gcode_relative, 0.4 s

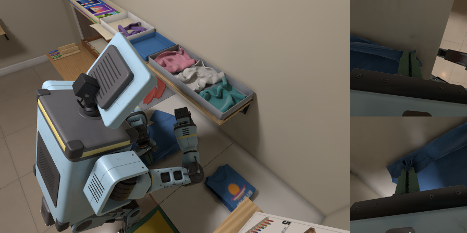R 533 -96 846, 18 -7 -98, -91 38 -19, 3. L 272 -91 824, 0 -33 -94, -100 0 0, 3. Base. Camera 1 -578 1831, 44 49 -75, 77 -64 3

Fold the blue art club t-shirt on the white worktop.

T1 G91 G1 X0.7 Y2.3 Z0.4 A0.0 B0.0 C0.0 S1.3
T2 G91 G1 X0.0 Y0.1 Z0.0 A-0.5 B-0.1 C0.0 S0.9
